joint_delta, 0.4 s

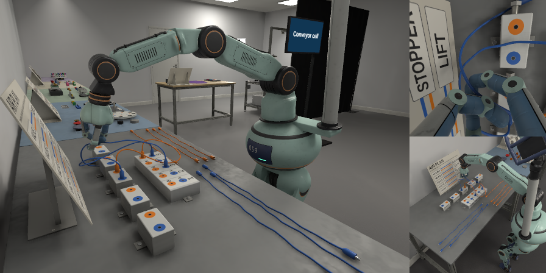R joints 4 56 47 -8 58 -148, 717 -85 122, 21 -14 -97, -82 52 -25, 15, tips 0 28 102, 6 -7 138, -4 -7 137. Torso joints 286. Base. Camera 827 714 390, -53 -79 -30, -83 55 1

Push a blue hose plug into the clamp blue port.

R515374618384457664513t500500500i478498484m520498484 B500500500
